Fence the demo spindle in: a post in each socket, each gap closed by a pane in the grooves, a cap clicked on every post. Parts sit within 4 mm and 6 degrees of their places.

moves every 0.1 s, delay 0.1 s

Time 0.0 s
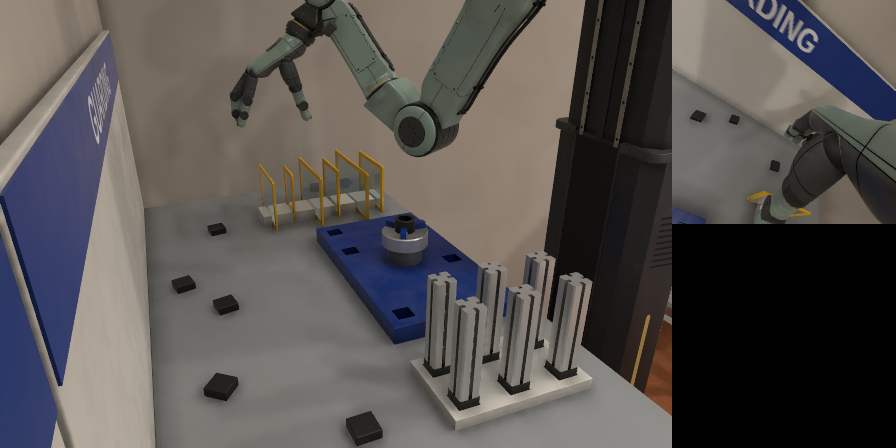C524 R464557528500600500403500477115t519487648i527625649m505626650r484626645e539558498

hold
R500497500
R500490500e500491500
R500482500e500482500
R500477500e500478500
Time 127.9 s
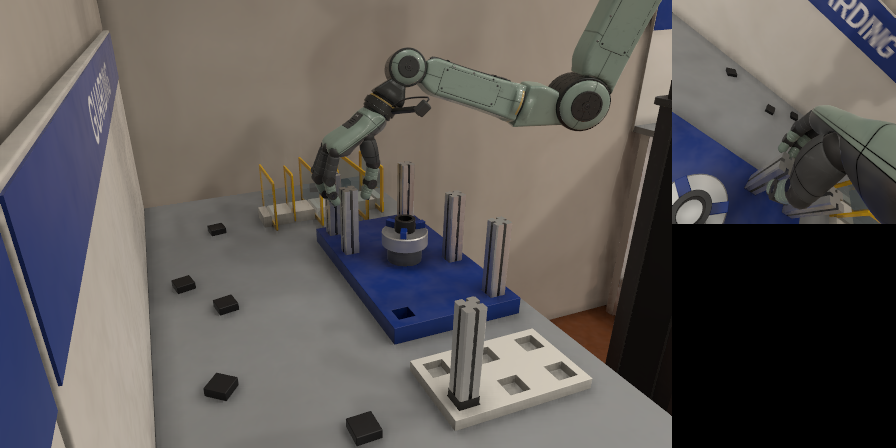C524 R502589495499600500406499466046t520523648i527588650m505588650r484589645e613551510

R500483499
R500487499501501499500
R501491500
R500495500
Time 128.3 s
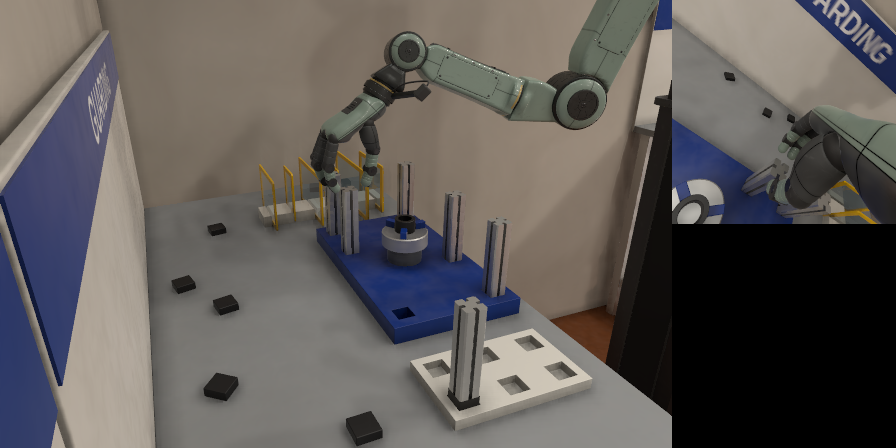C524 R502583494500600500406500467046t520523648i527588650m505588650r484589645e611551509

hold
hold
hold
R502495495
R505489488
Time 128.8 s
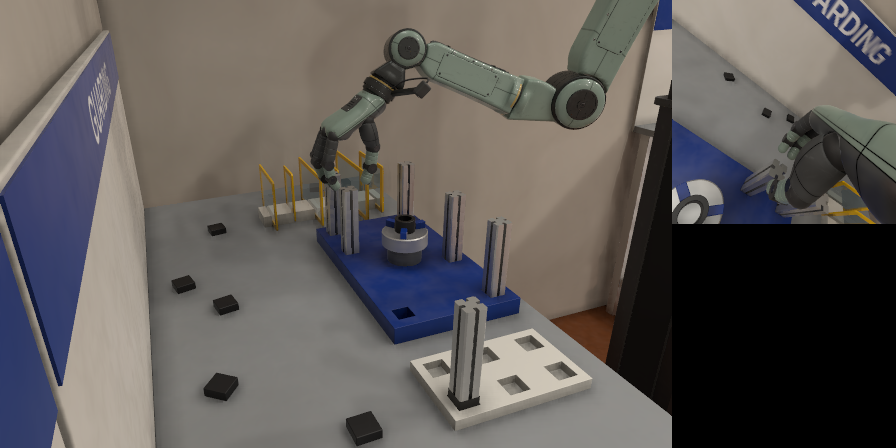C524 R502582494500600500406500467046t520523648i527588650m505588650r484589645e611551509

R508486478
R511486469
R513490461
R513495456
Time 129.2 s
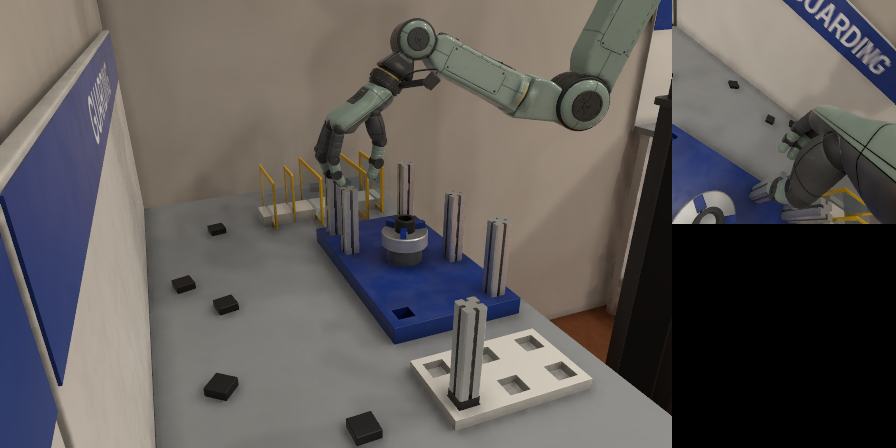C524 R506576483499600500406500467046t520523648i527588650m505588650r484589645e613551505

R514498454
R516499454
R516499454
R515499454
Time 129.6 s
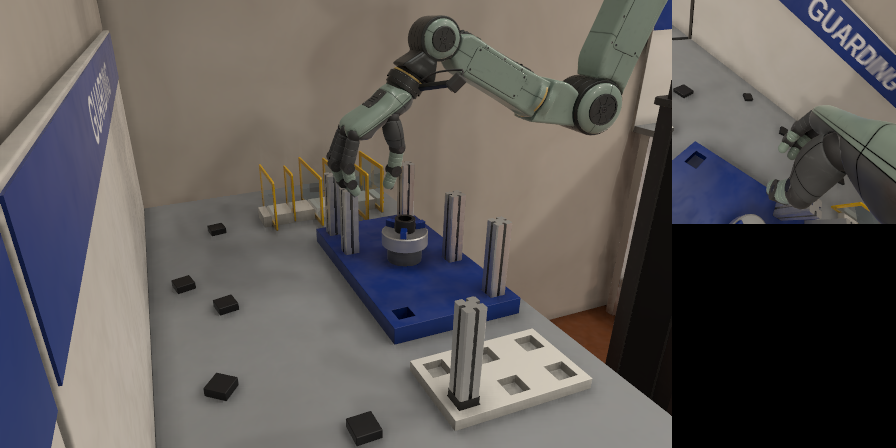C524 R513575463500600501406500467046t520523648i527588650m505588650r484589645e615552499

R515499455
R515500455
R515500455
R515500455
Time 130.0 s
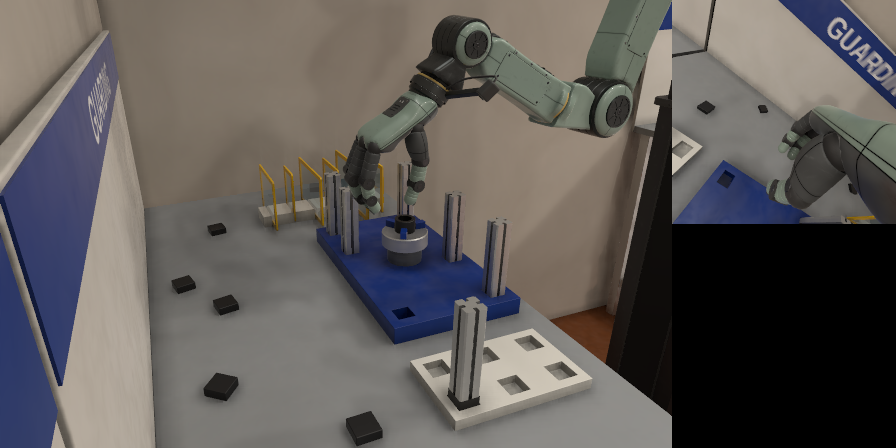C524 R519575445500600501406500467046t520523648i527588650m505588650r484589645e616551494

R515501455
R515501455
R515501454
R515500454
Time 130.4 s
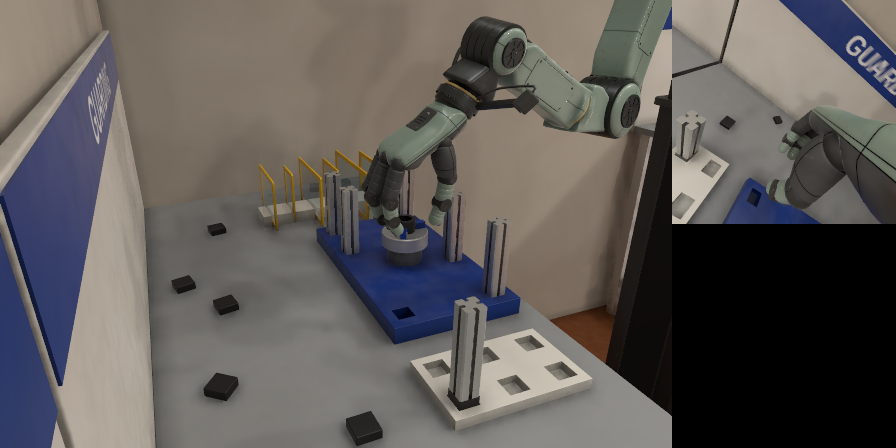C524 R525575425500600501406500467046t520523648i527588650m505588650r484589645e616550487

R515498454
R515498454
R515499454
R514502456
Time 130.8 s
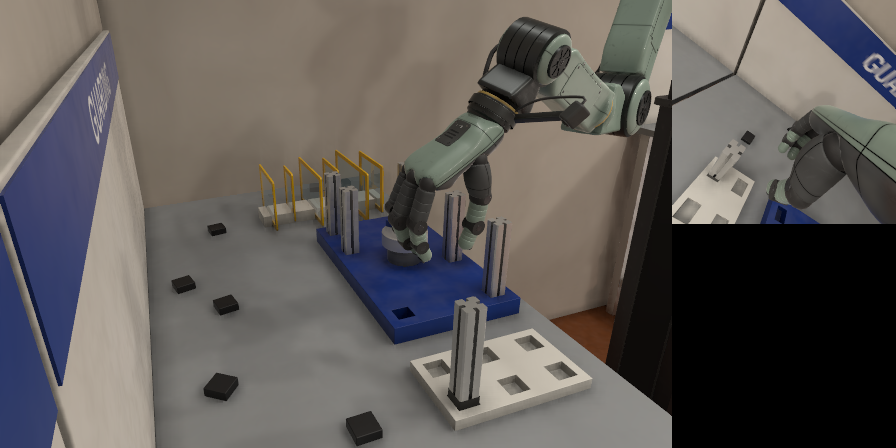C524 R533575401500600501406500467046t520523648i527588650m505588650r484589645e615545473

R511509466
R508516478
R504518490
R501517498
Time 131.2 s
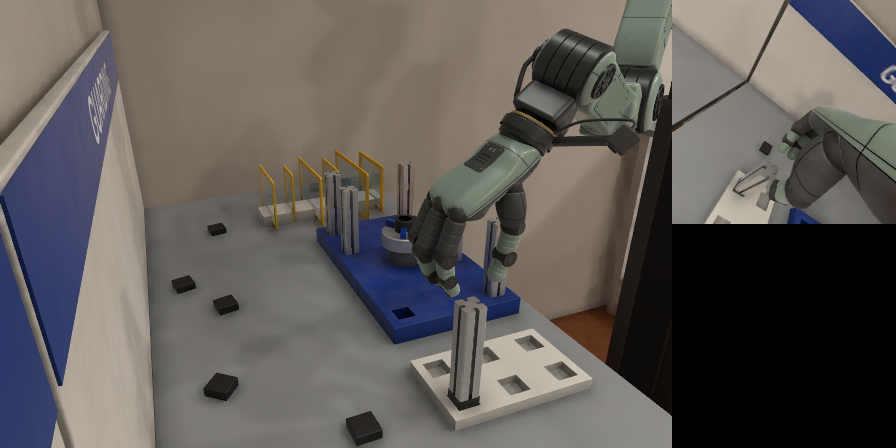C524 R537580388500600501406500467046t520523648i527588650m505588650r484589645e615543468

R500515501
R500514501
R500513500
R499513500
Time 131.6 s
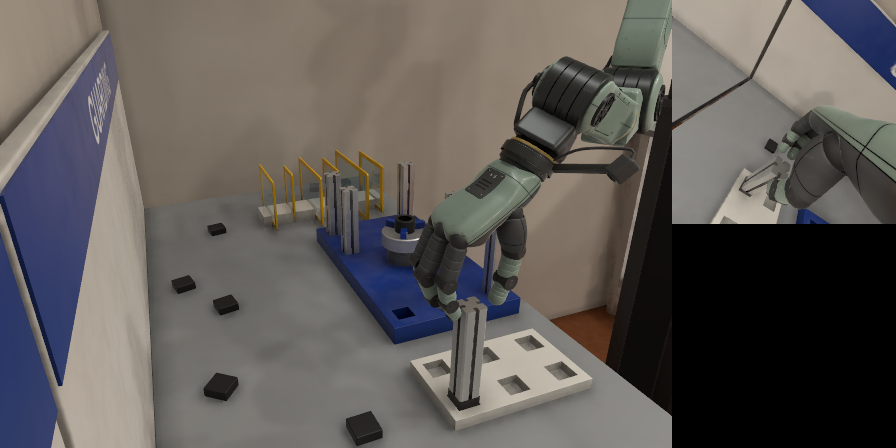C524 R537586388500600501406500467046t520523648i527588650m505588650r484589645e616544469

R499511500
R500508500
R500506501
R500504501
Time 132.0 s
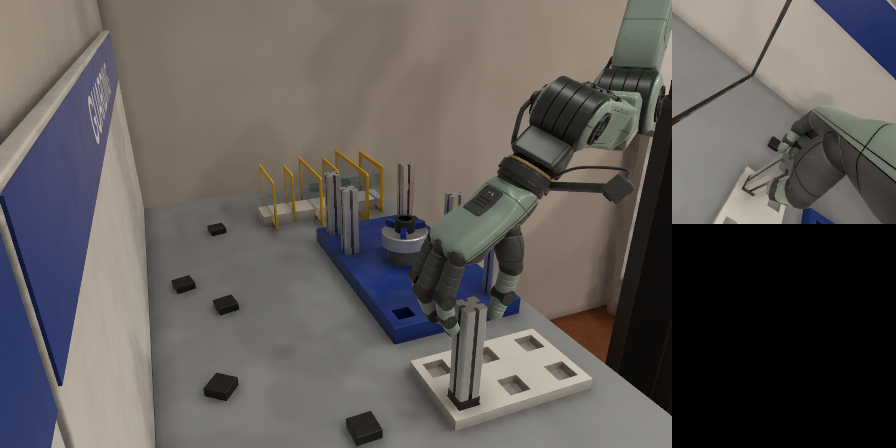C524 R537591388500600501406500467046t520523648i527588650m505588650r484589645e616544470

R500502500
hold
hold
hold
Rt500504501i500495500m500496500r500496500
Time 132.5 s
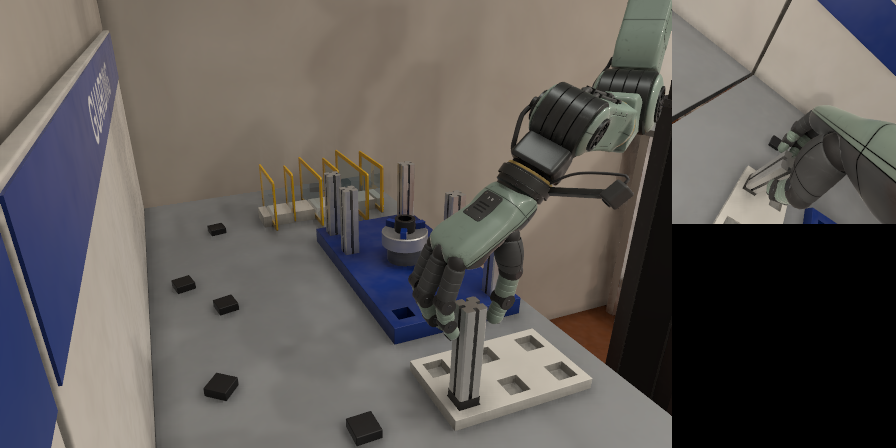C524 R537592388500600500406500467046t520523648i527588650m505588650r484589645e616544470

Rt500507501i500491500m500492500r500493500
Rt500510500i500489500m500490500r500490500
Ri500493500m500494500r500493500
Rt500506500i500494500m500494500r500495500
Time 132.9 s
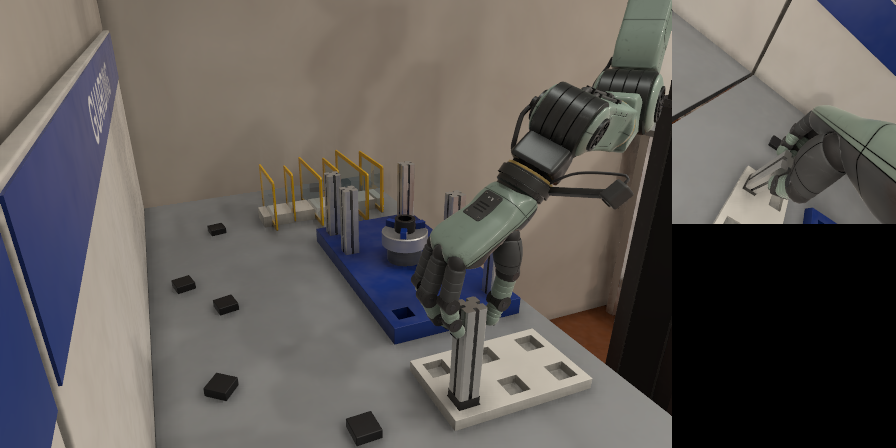C524 R537592388500600500406500467028t520532649i527579651m505579650r484579646e616544470

Rt500505499i500495499m500498499r500494500
Rt501516496i500489497m500495498r500494500
Rt503527491i500485495m500493497
Ri500485495
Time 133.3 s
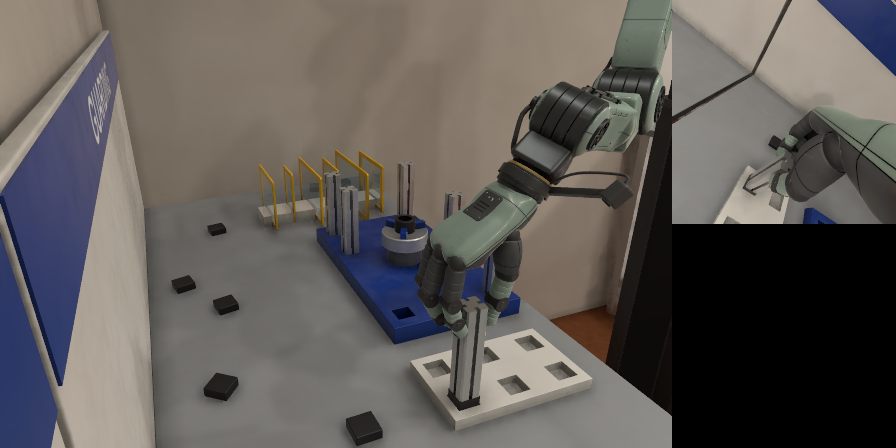C524 R537592388500600500406500467025t520534649i527577651m505578650r484573646e616544470

Rt503527491i499483494m501491497r500498500
Rt502525492r500498500
Rt502524493i499483495
Rt502523493
R500498500t502522493i500485495m500492497
R500497500t502521494
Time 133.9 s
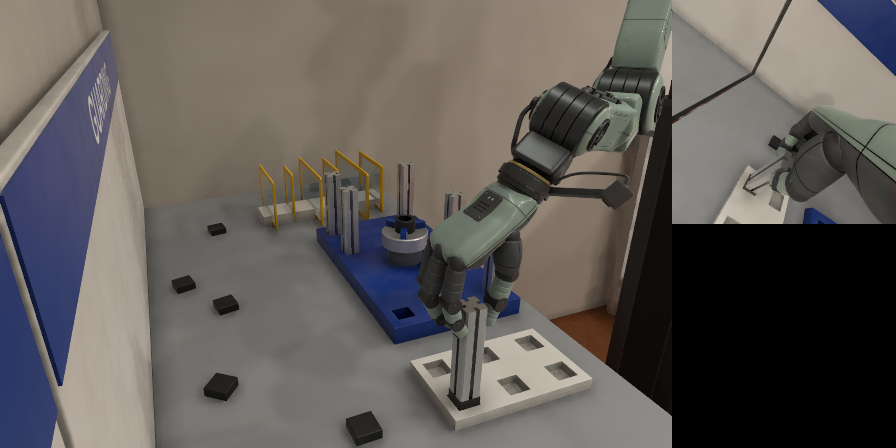C524 R537592388500600501406500467024t520534649i527577651m506578650r484571645e616544470

R500494500t502520495i499486496m500493498
R500491500
R501489500t502519494i499487496
R501487501
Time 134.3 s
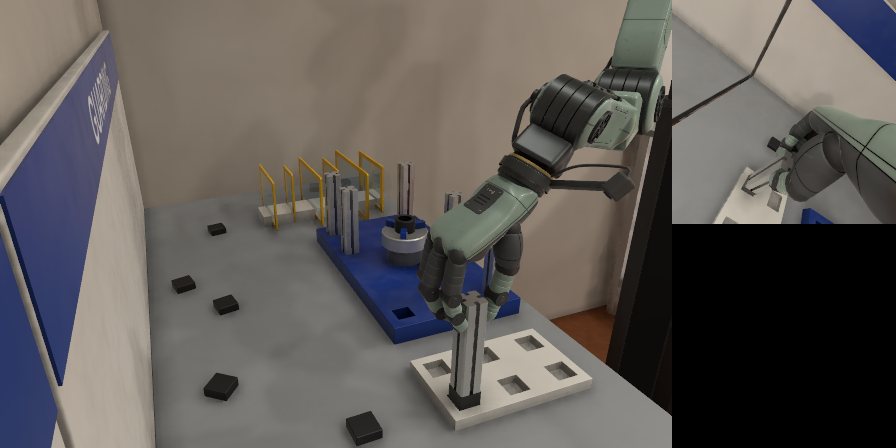C524 R537588388500600500406500467025t520534649i527577651m505578650r484571645e616544470

R500485500t501517495i500488496
R500484500t501516496m500494498
R500484501t502519495i500487496
R500483502t502520494m500493497
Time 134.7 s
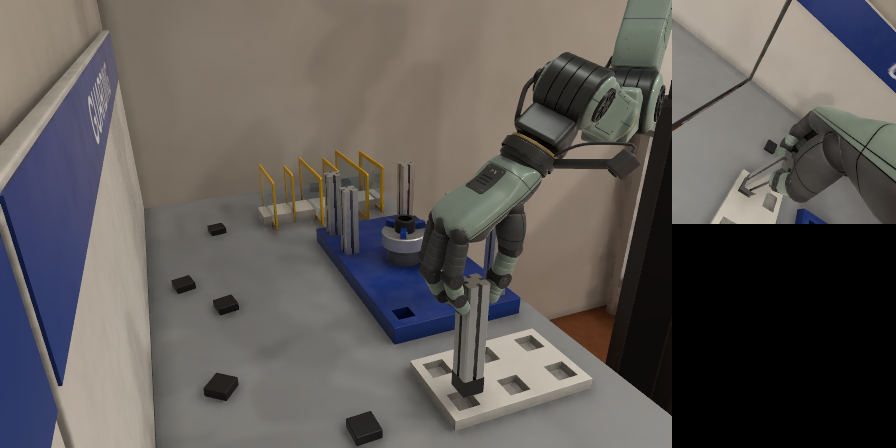C524 R537583388500600500406500467025t520533649i527577650m505578650r484571645e616543469

R497485510t502521494
R493490523
R490495535i499486496
R488498540t502522494
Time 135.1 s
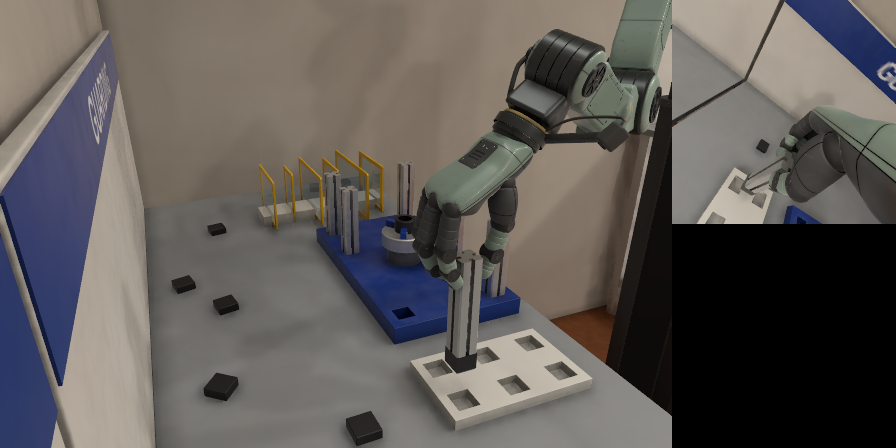C524 R535577397500600500406500467025t520533649i527577650m505577650r484571645e616545474

R487500542
R488501542t502521494
R488500541
R487499541
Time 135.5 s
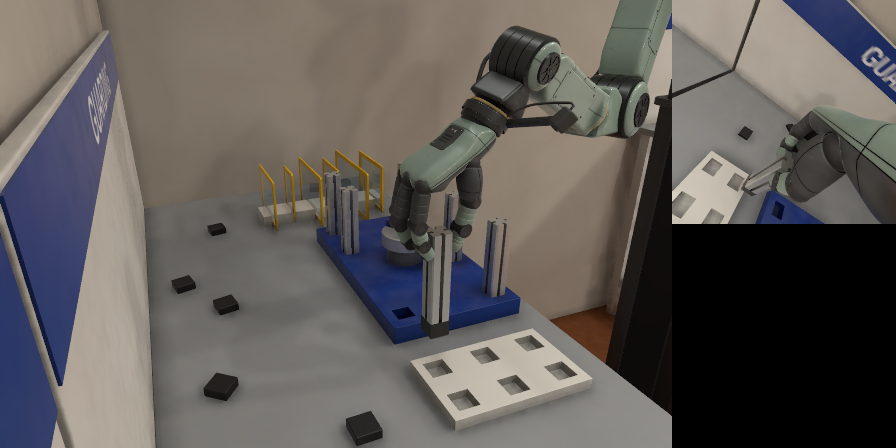C524 R529577416500600500406500467025t520534649i527577650m505577650r484571645e617549483

R487502540
R488508538
R490512532t502520495i500486496
R493513522
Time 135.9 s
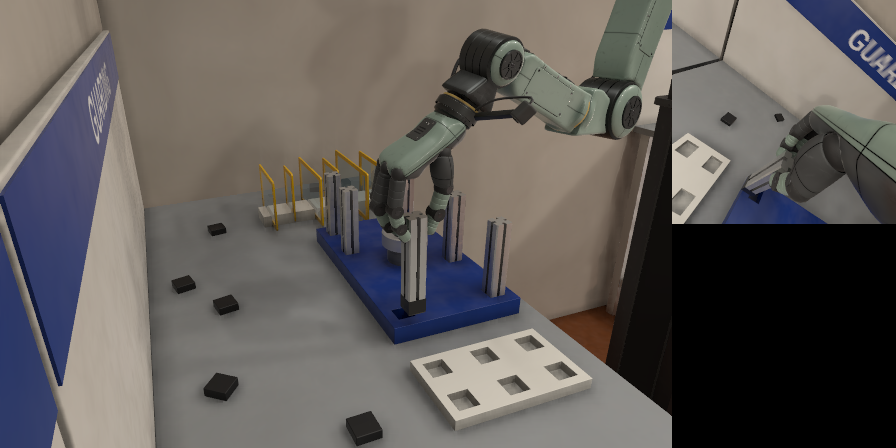C524 R524580432500600500406500467025t520534649i527577650m505577650r484571645e619551491

R496510511
R498504504t502519495i500487496
Ri500488496m501494498
Rt501518495
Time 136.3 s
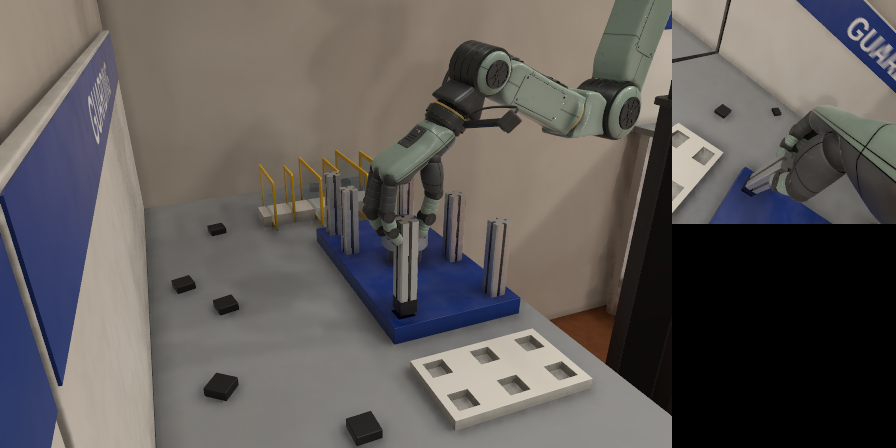C524 R523583435500600500406500467025t520533649i527577650m505577650r484571645e619552493

Rt501517495
R500500500m500494498
R499502501t501518495
R499503501501499500500t502520495
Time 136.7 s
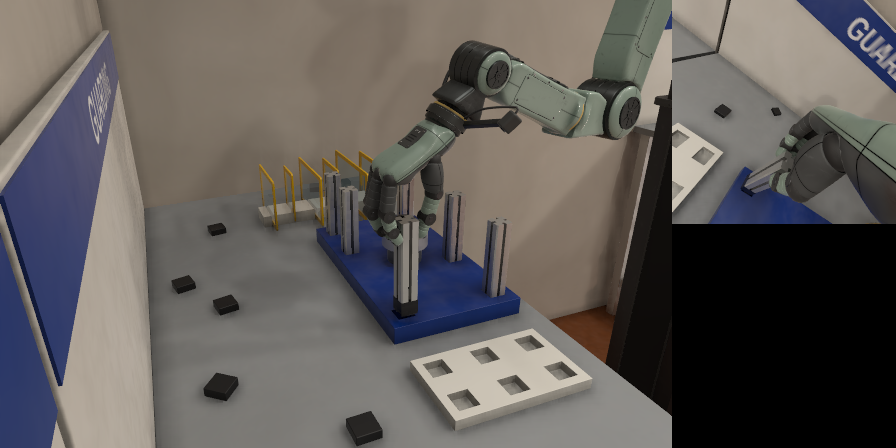C524 R523583435500600500406500467025t519533649i528576650m505577650r484571645e619552493

R499502501t502521494i499487496m500493497
R499501501500500501500
R499502501
R500503500
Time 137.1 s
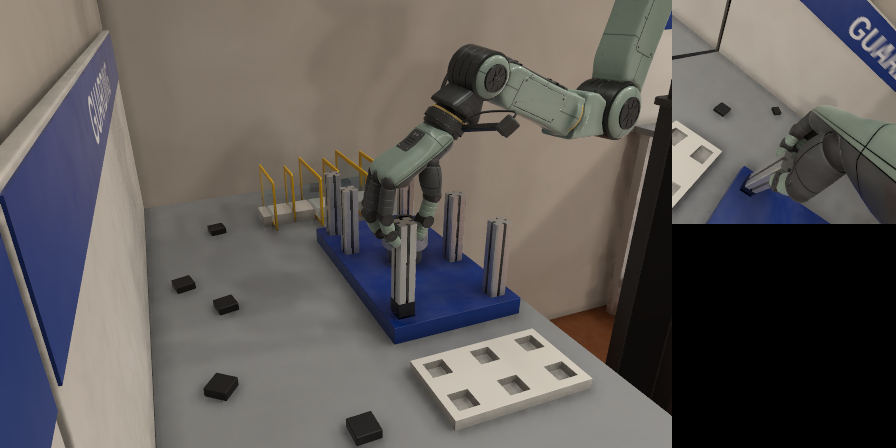C524 R522585436499600501406499466025t519533649i527577650m505577650r484571645e620552493

R501504500t502521494
R501506500t502522494
R500508500i500486496
R499500500500500500500
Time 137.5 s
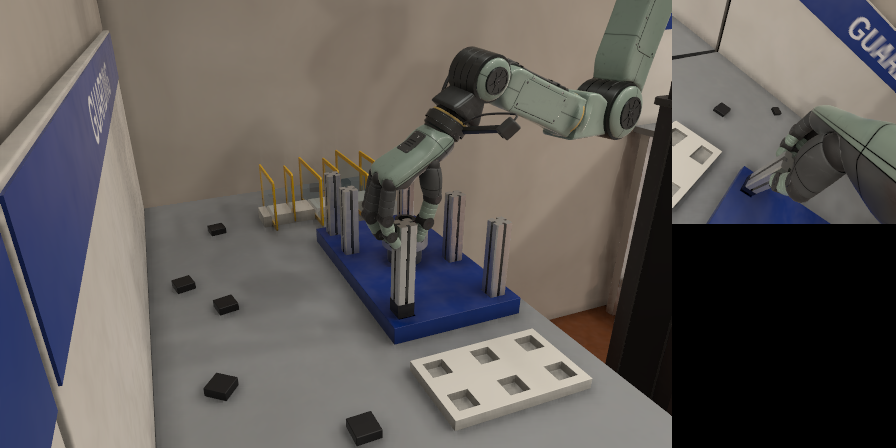C524 R522585436499600501406499466024t519533649i527576650m505577649r484571645e620552493

hold
hold
hold
hold
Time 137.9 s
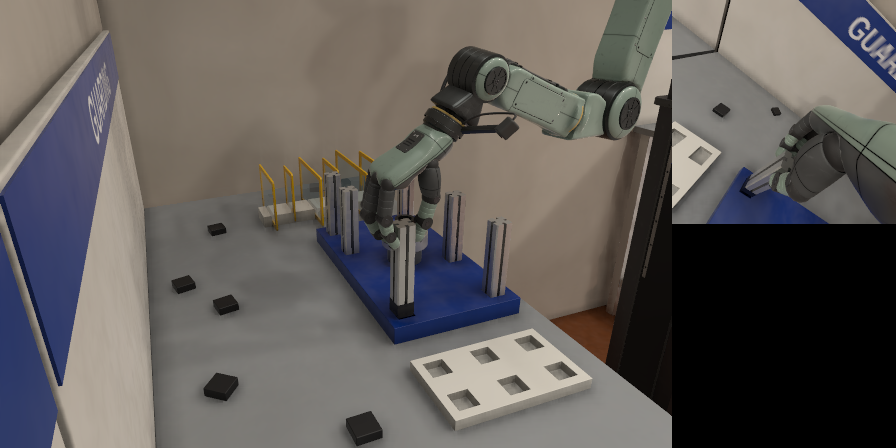C524 R522585436499600501406499466025t519533649i528576650m505577650r484571645e620552493

hold
hold
R501500500501500499500
hold
